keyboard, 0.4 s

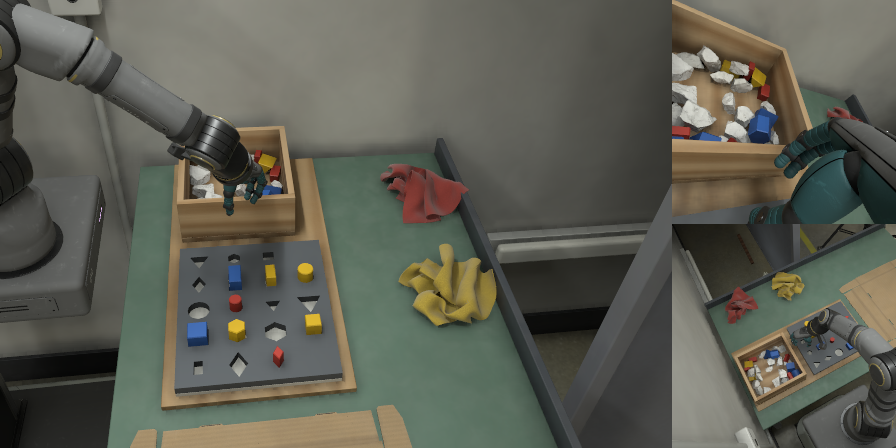R -131 758 878, -15 99 0, 55 9 83, 39, tips 13 13 105, 18 65 105, 4 65 105. Base. Camera 897, 3 67 74, 100 -5 0

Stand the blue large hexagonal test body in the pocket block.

> d10 r1 w57 k5 q12 l6 x1
